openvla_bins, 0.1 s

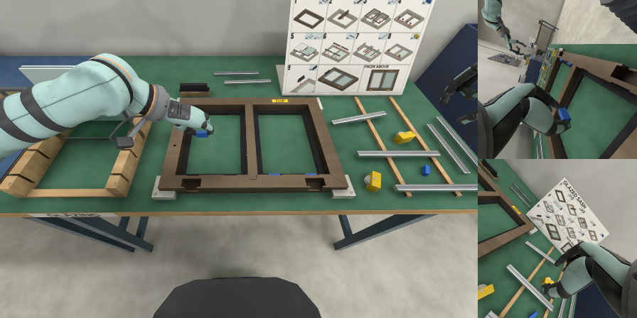R 389 -91 345, -1 56 83, -3 -83 56, 25, tips 12 13 105, 13 65 105, 6 37 62. L -89 -63 454, 9 21 97, -100 1 9, 13, tips 12 -22 104, 12 -57 105, 5 -38 53. Base. Camera 431, 0 -56 -83

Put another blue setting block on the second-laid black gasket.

128 128 128 128 128 128 80 128 128 128 128 128 128 128 128 128 136 134 135 138 130 129 0 128 128 128 128 128 128 128 128 128 128 128 128
